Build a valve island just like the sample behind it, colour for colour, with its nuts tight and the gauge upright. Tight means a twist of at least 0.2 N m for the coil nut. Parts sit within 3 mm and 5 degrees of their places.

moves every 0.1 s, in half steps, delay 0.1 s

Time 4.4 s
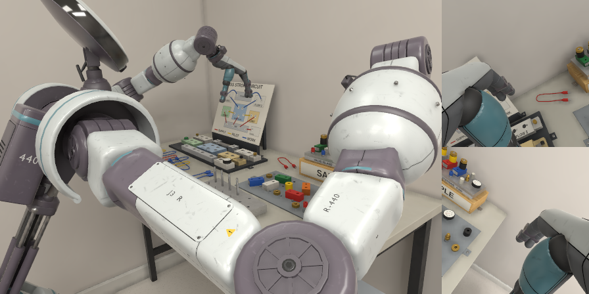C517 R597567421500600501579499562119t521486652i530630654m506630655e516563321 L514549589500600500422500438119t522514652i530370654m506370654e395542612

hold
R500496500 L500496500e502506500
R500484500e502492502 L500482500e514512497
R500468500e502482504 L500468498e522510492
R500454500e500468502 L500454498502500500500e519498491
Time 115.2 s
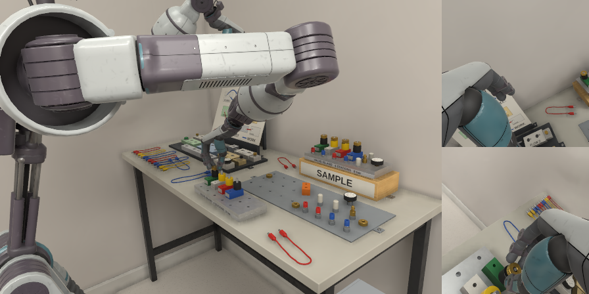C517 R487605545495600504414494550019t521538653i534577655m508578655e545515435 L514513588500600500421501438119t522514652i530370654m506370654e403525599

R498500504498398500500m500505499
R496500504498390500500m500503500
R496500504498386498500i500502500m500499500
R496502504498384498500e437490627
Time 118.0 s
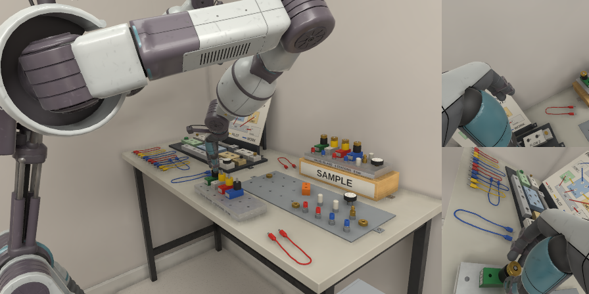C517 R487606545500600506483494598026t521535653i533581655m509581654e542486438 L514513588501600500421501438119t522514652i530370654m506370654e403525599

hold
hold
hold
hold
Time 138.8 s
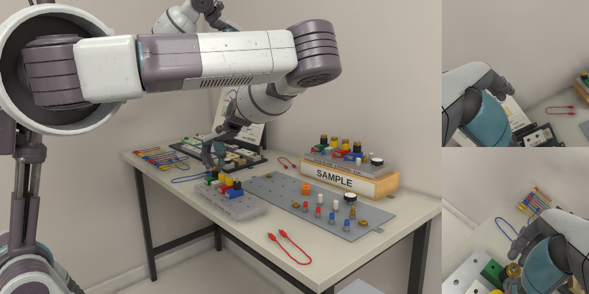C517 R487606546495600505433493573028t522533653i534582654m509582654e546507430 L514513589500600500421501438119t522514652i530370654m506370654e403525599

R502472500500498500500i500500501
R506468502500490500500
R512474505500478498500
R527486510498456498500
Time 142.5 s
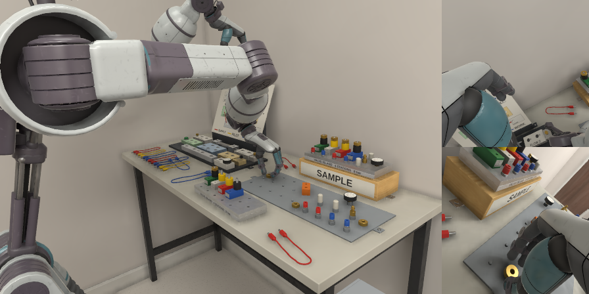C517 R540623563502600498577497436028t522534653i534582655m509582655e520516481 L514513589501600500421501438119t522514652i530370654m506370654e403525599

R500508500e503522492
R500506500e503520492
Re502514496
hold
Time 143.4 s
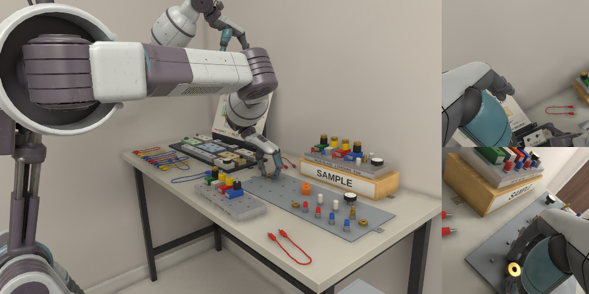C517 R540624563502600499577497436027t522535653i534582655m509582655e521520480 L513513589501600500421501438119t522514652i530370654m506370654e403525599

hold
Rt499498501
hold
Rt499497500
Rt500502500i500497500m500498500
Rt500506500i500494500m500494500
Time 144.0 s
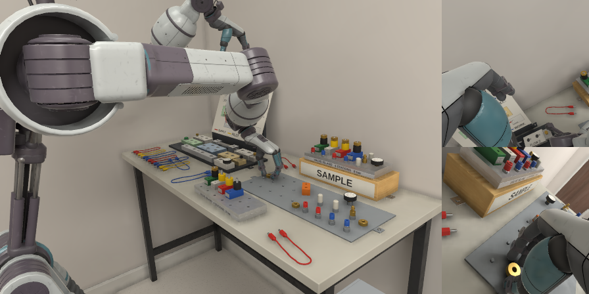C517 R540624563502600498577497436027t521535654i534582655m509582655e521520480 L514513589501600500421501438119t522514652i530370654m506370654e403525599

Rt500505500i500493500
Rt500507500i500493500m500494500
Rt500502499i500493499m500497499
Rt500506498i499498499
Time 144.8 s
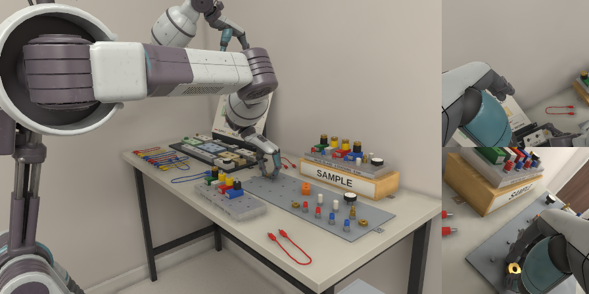C517 R540624563502600498577497436016t522540653i534575655m509576654e521520480 L514513589501600500421501438119t522514652i530370654m506370654e403525599

R500472496498496498500i499495498
R489440493500480500500t500509498
R475418486500460500500
R460412475500436500500
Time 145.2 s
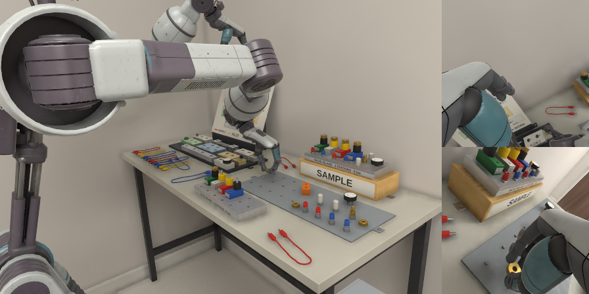C517 R539615562503600498583497444015t522540653i534575655m509576654e524514477 L514513589501600500421501438119t522514652i530370654m506370654e403525599

R445424466498418502500e554424414
R439444462498406502500e557448400
R437468462500400502500
R435488461500396502500
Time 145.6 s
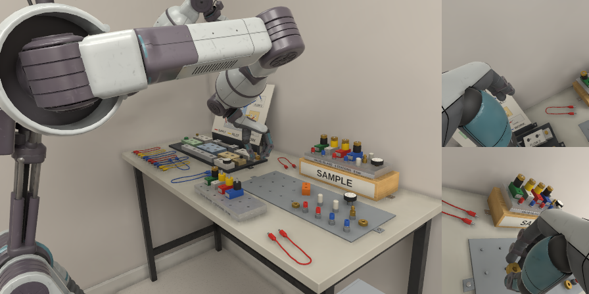C517 R527601555504600500600496502015t522540654i534575655m509576654e534498461 L513513589501600500421501438119t522514652i530370654m506370654e403525599

R433496461500394502500
R433500461500394504500
R433500459500396504500e527470404
R435500459500396504500e518466416
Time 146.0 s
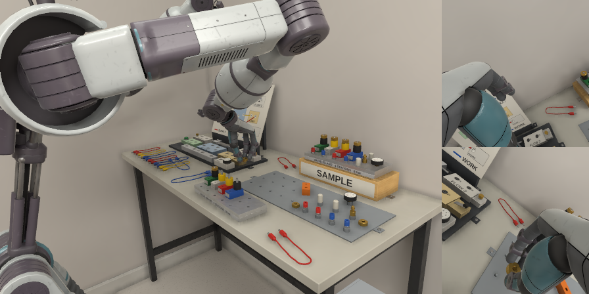C517 R513600547504600502570496571015t522540654i534575655m509576654e542490441 L514513589501600500421501438119t522514652i530370654m506370654e403525599

R435500461500394504500e507458435
R437502462500398504500e495440464
R441500466500402504500e478418506
R454502473498424504500e472422528
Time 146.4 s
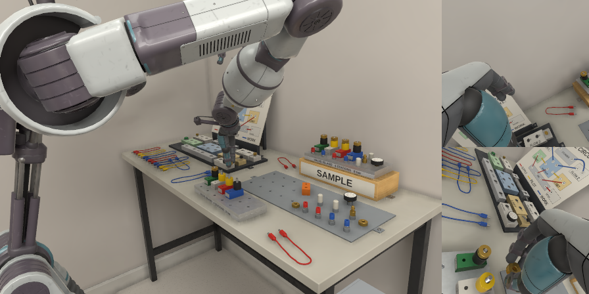C517 R499600538502600504502496600015t522540654i534575655m509576654e543480429 L514513588501600500421501438119t522514652i530370654m506370654e403525599

R471500484498450504500e472440534
R487500493500474504500e482466523
R498502498500490504500e493488511
hold
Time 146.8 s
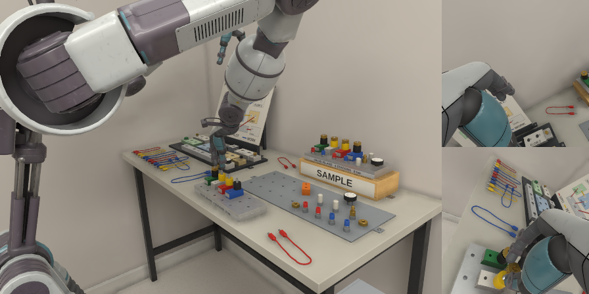C517 R493600535499600504469496595015t522540654i534575655m509576654e539468434 L513513589501600500421501438119t522514652i530370654m506370654e403525599

Re502504500
hold
hold
hold
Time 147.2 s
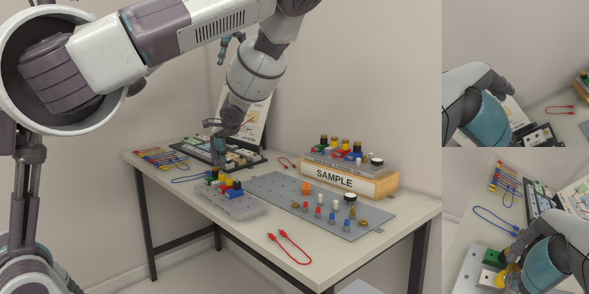C517 R493600535499600504469496595015t522540654i534575655m509576654e539469434 L514513589500600500421500438119t522514652i530370654m506370654e403525599

hold
hold
hold
R502502496
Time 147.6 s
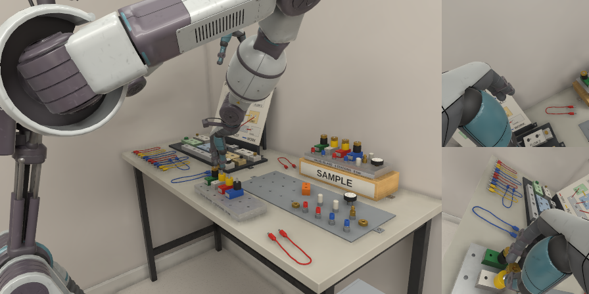C517 R493600535499600504469496595015t522540654i534575655m509576654e539469434 L514513589501600500421501438119t522514652i530370654m506370654e403525599

R499504492
R499506492
R500506498
R500506500e506516494
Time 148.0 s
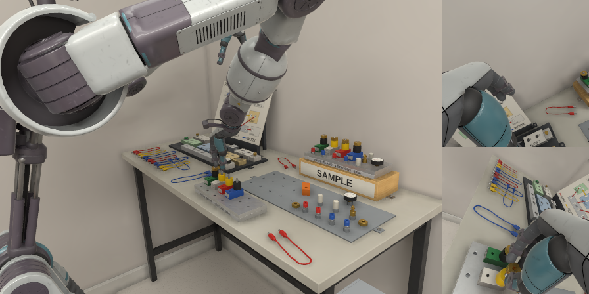C517 R493601534499600504469496595015t522540654i534575655m509576654e540470432 L514513589501600500421501438119t522514652i530370654m506370654e403525599

R500508502e507520491
R500508502e508518493
R500510500t499510497m500496499e508518495
R500508500
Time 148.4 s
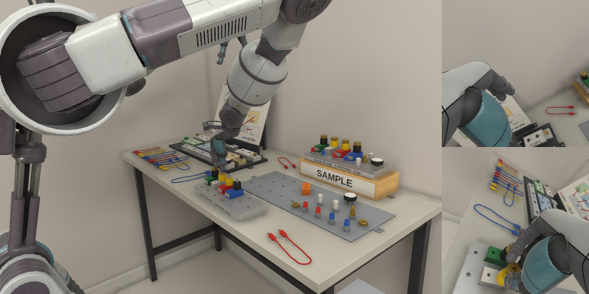C517 R493602534499600503469496595015t522540654i534575655m509576654e541473431 L514513589500600500421501438119t522514652i530370654m506370654e403525599

R502506502
R502510500
R502512500
R502514502
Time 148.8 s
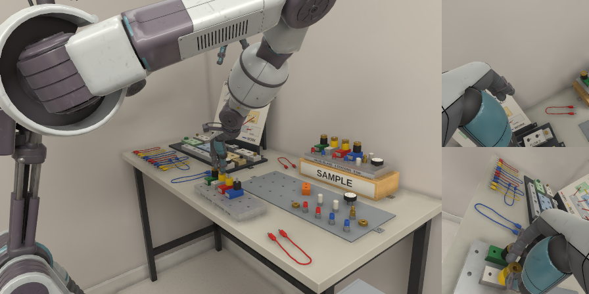C517 R493603534499600504469496595015t521540653i534575654m509576654e542476431 L513513589501600500421501438119t522514652i530370654m506370654e403525599

R502512502
R502508500
hold
hold
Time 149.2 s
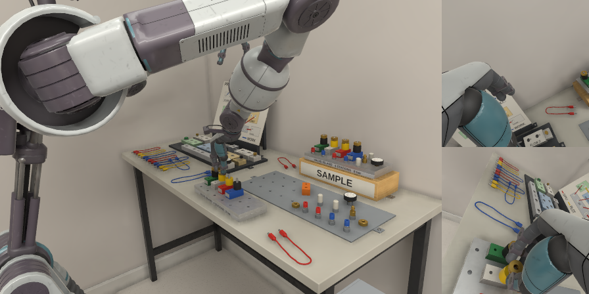C517 R493605534499600504469496595015t520541653i534575655m509576655e542478431 L514513589500600500421501438119t522514652i530370654m506370654e403525599

Rt503509498
Rt502506498i499496499m500496498
R500500500502500500500t501502500i500499500m500499500
Rt499500500i500500499m500501500
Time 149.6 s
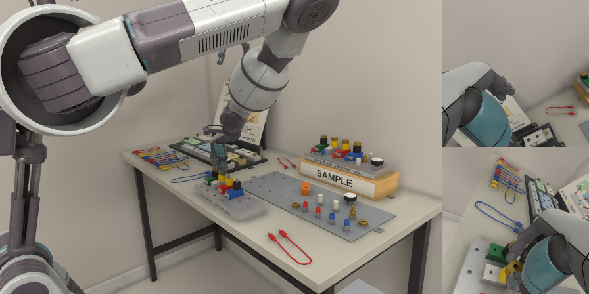C517 R493605534499600504469496595015t521540653i534576655m509576655e543478430 L514513589501600500421501438119t522514652i530370654m506370654e403525599

R500498500502500502500t499500500i500501500
R500496502504500502500t500499500m500501500
Ri500501500m500501500
Rt500498500i500502500m500502500
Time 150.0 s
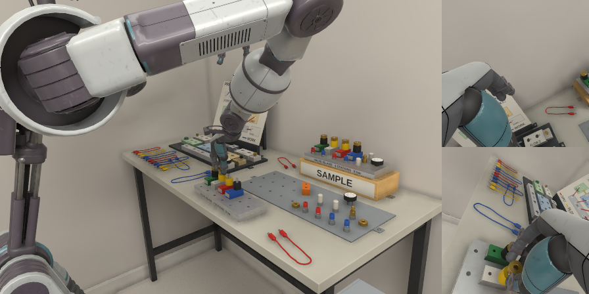C517 R493605535498600506470494595019t520538653i535577655m509578655e544481428 L514513589501600500421501438119t522514652i530370654m506370654e403525599

R498500502
R498500502
Rt501499500
Ri499500500
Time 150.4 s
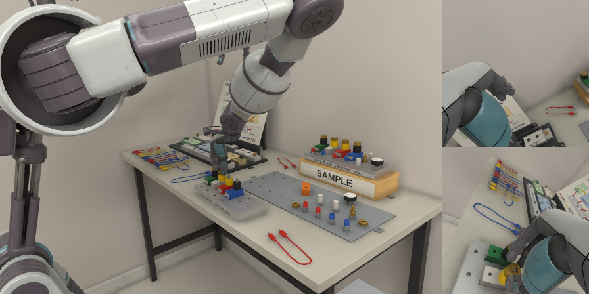C517 R493605535498600506469493595022t520537653i535579655m509580655e544481428 L514513589501600500421501438119t522514652i530370654m506370654e403525599

Rt502503500i499497500m500497499
Rt501502500i499499500m500498499
R500502500500506500500t501506499i500497499m500497499
R498502500500520500500t501509498i499497499m500496499e523576450
R498504500500538500500t501511497i499496499m500496499
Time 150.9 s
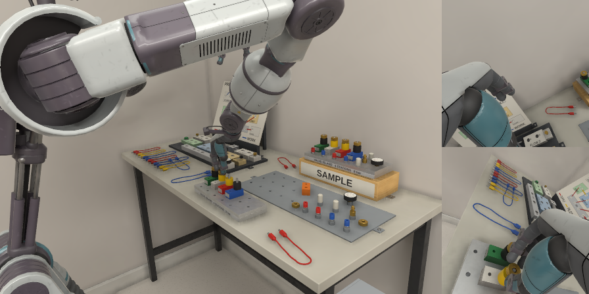C517 R493605535498600506471493595019t521538654i534577655m509578654e544482427 L514513589501600500421501438119t522514652i530370654m506370654e403525599

R498502498500558500500m500497499
R498502500502574500500i500497499m500496498e510624465
R498502502502584498500m499495498
R496500504502590498500i500496499
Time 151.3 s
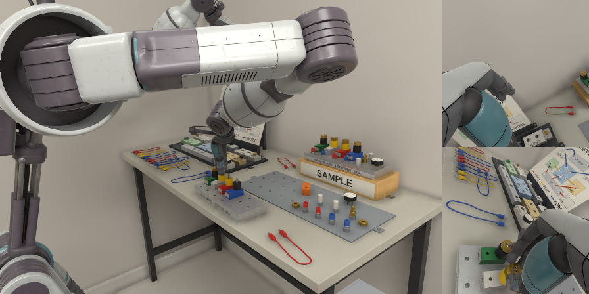C517 R493605535500600506517494598015t521541653i533576654m509577654e548511417 L514513588500600500421501438119t522514652i530370654m506370654e403525599

R496502502502594498500e485554577
R498500504502600498500
R498500504500606496500e466550619
R498502504498612496500
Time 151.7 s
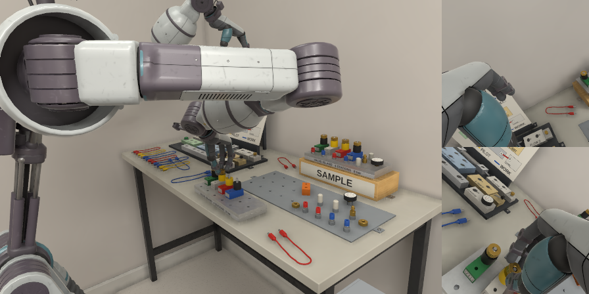C517 R493605535503600506570494571015t521540653i534575654m508576654e546520429 L514513589500600500421501438119t522514652i530370654m506370654e403525599

R498502504496614496500e449530630
R500502502496614496500e450478636
R500500504496614496500e449440630
R502500502496616496500e450430612
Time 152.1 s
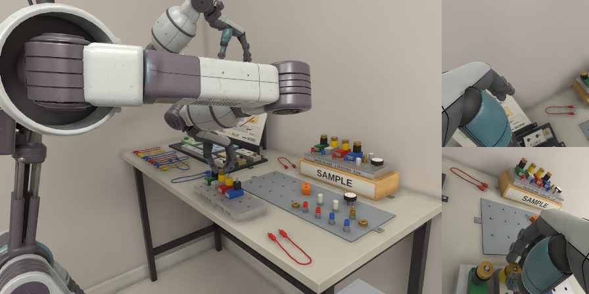C517 R493605535505600501599495487015t521540653i534575654m508576654e534522459 L514513589500600500421501438119t522514652i530370654m506370654e403525599

R502500502496616498500e451424594
R504500500496616500500e455420577
R504498500496616500500e468440550
R504498500496616500500e487490517
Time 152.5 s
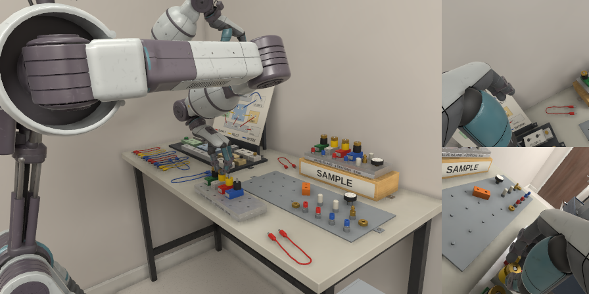C517 R493605536504600496565494424015t521540653i534575654m508576654e527510472 L514513589500600500421501438119t522514652i530370654m506370654e403525599

R504498500498616502500
R504500498498616502500
R504500498500614502500
R502498496500614502500e541526433
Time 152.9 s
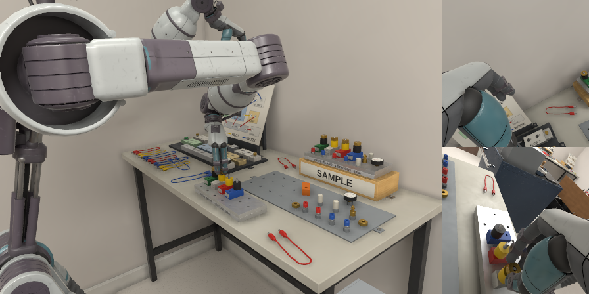C517 R493605536500600494486494401015t521540653i534575654m508576654e528513471 L514513589500600500421501438119t522514652i530370654m506370654e403525599

R502498496500614502500
R502498496500616502500e551532396
R502498496502616504500
R502500494502616504500t500509498i499496499m501497499
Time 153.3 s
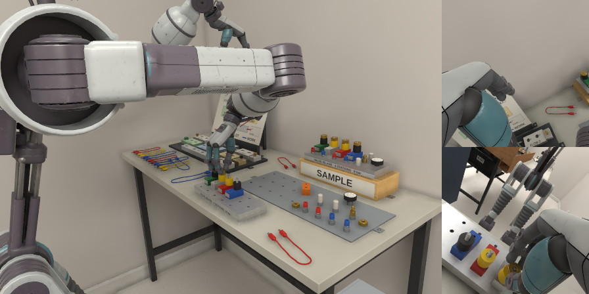C517 R494605536496600496412494453015t521540653i534575654m508575654e540519448 L514513589501600500421501438119t522514652i530370654m506370654e403525599

R500498496502614502500
R498500496504610502500
R498500496504606502500e526470388
R498498496504596504500
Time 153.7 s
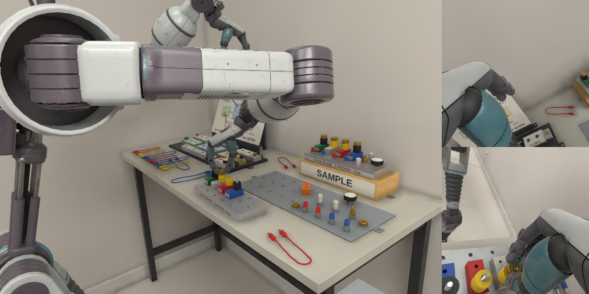C517 R494605535495600500403495523015t520540653i534575654m509576654e546518430 L514513589501600500421501438119t522514652i530370654m506370654e403525599

R498500498504580502500
R498500498504560502500
R498498500504530502500
hold
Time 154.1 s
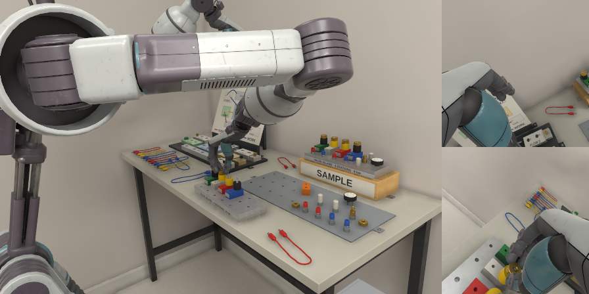C517 R494605535496600504434494575015t520540653i534575654m509576654e548505418 L514513589501600500421501438119t522514652i530370654m506370654e403525599

hold
hold
Rt501505499i499497499m500498499
R498500500500496500500t500501500i500499500m500499500
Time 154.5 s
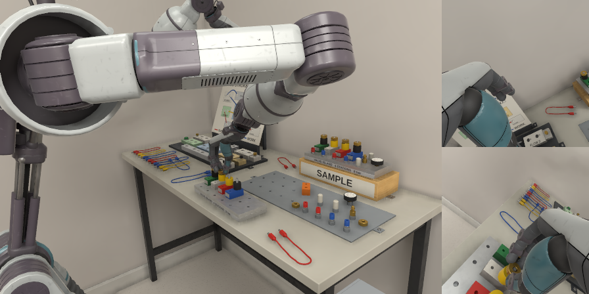C517 R494605535495600505435493576015t520540653i534575654m509576654e548505417 L514513589500600500421501438119t522514652i530370654m506370654e403525599

R500500502500476500500t500499500i500501500m500501500
R500502502500452500500
R502502502500430500500t500500499i500502500m500501500
R502500504498414500500t500499500m500502500
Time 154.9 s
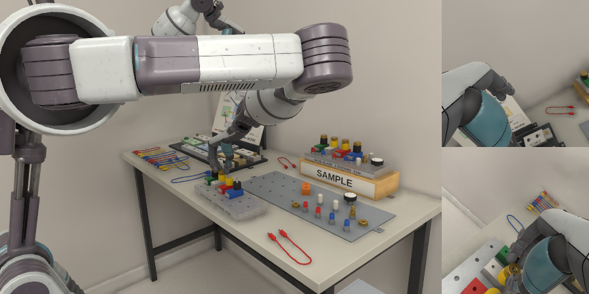C517 R493605535495600504419493558019t520538653i534576654m509577654e548515420 L514513589501600500421501438119t522514652i530370654m506370654e403525599

R500500504498402500500t500496500i500504500m500504500
R498500504498392500500m500504500e470518616
R496500504498388500500t500498500i500503500m500502500
R496498506498386498500t501500500
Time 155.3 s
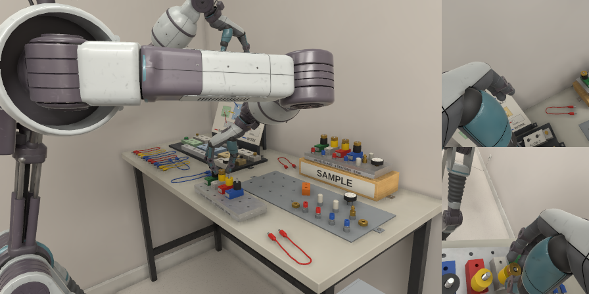C517 R494605535493600501400493499025t520535653i534580654m509581654e544521435 L514513589500600500421501438119t522514652i530370654m506370654e403525599

R498500504496386496500
R498500504496386496500
R498500502498384496500t501500500e449472602
R496500500498384496500
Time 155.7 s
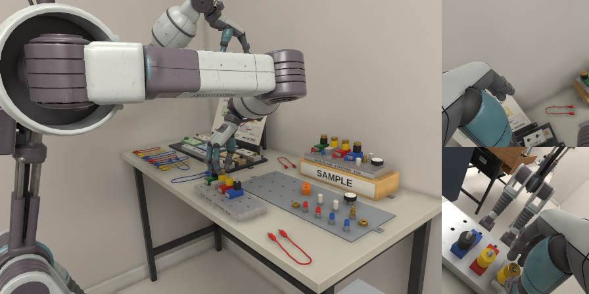C517 R494605536494600496433493426026t521535653i534581655m509582654e535520459 L514513589500600500421501438119t522514652i530370654m506370654e403525599

R498498500498386494500
R496500500498386494500
R498500500500386496500e477450538
R498498500500386496500
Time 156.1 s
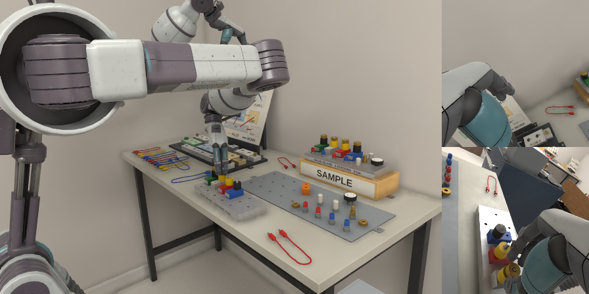C517 R493606535499600493510494401026t521535653i534581655m509582654e527513472 L514513589500600500421500438119t522514652i530370654m506370654e403525599

R500498498500386496500
R500500496500386498500
R500498498502386498500
R500498498502384498500
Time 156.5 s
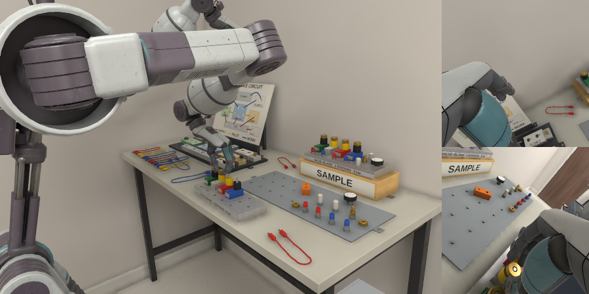C517 R493606535505600496586493450026t521535653i534581655m509582654e527498473 L514513589501600500421501438119t522514652i530370654m506370654e403525599

R500498496500384500500e545482429
R500498496500386500500e561504401
R502500496504386502500
R502496498504386502500
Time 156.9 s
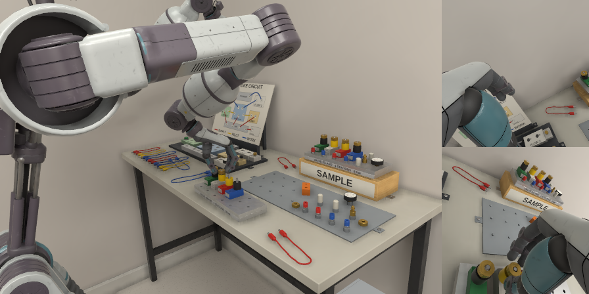C517 R493606535507600499598493520026t521535653i534581655m509582654e534496462 L513513589501600500421500438119t522514652i530370654m506370654e403525599

R500496496502388502500
R500500496502392502500e531454396
R502500496502396504500e532484387
R502498496502402504500e532514387
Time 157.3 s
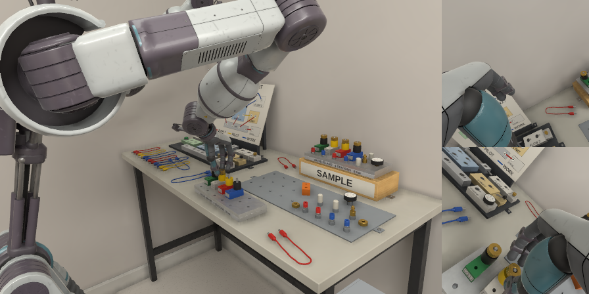C517 R493606535505600504553494585026t521535653i534581655m509582654e541486442 L514513589501600500421501438119t522514652i530370654m506370654e403525599

R504502494502408504500e524516414
R506500498502418504500e507486459
R504498500502428506500e488452507
R502494504502456504500
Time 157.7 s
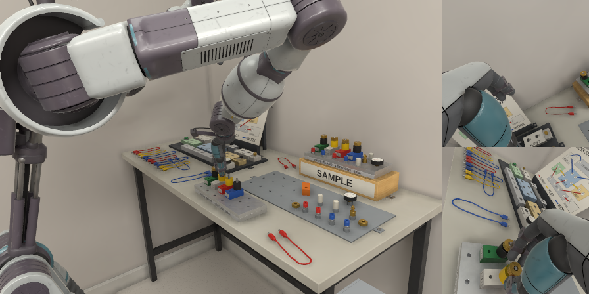C517 R493606534501600506489494599026t521535653i534581655m509582654e545485427 L514513588500600500421501438119t522514652i530370654m506370654e403525599

R500496504500484502500
hold
R502500500500500502500
hold
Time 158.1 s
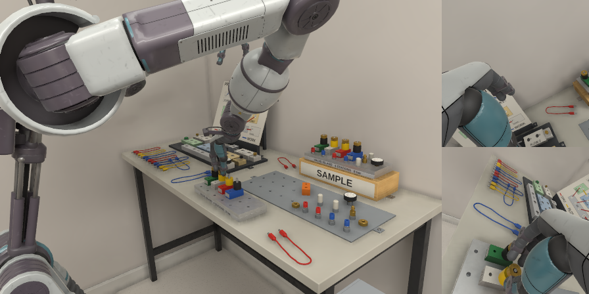C517 R493605535498600506469493595026t521535653i534581655m509582654e543479430 L513513589501600500421501438119t522514652i530370654m506370654e403525599

Rt500502500i500499500m500499500
Rt500505500i500495500m500495500e504508494
R498500500500504500500t500505500
R498500498500518500500t500505500i500495500m500495500e523566454
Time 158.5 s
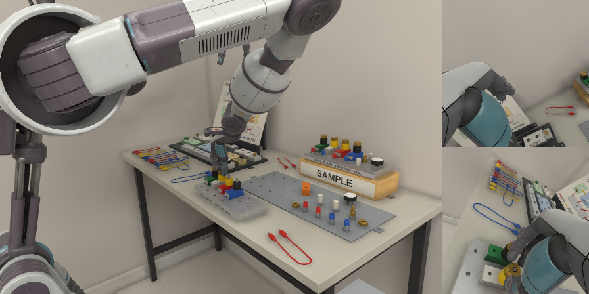C517 R493605535498600507470493595021t521537653i534578655m509579655e544480429 L514513589501600500421501438119t522514652i530370654m506370654e403525599

R498500500500536500500t500502499i499500499m500500499e533616425
R500502496500556500500t501507498i499499499m499499499
R502500498500572498500t502510497i499498499m499497498
R498500502502582498500
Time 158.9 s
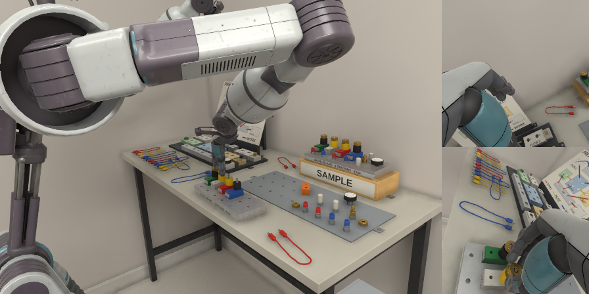C517 R493606535499600506500494600017t521539653i533576654m509578654e549505417 L514513588501600500421501438119t522514652i530370654m506370654e403525599

R496498504502588498500i499495499m500495498e492582535
R496498504502590498500t500506499e487546573
R498500504500596496500
R498500504500604496500t500507498m500496499
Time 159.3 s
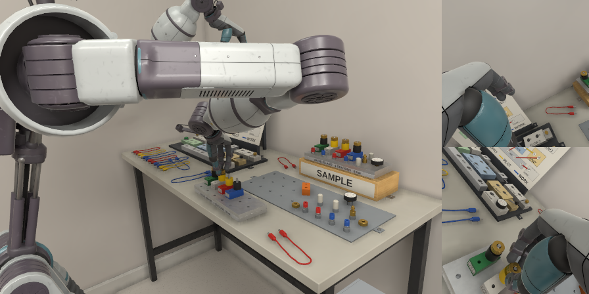C517 R493605535502600506560494580016t521540653i533576654m509577654e546518428 L514513589501600500421501438119t522514652i530370654m506370654e403525599

R498500504500608496500t500509498m500496499e458562617
R498500502498610496500
R498500502496610496500e448528618
R498502502496610496500e451468624
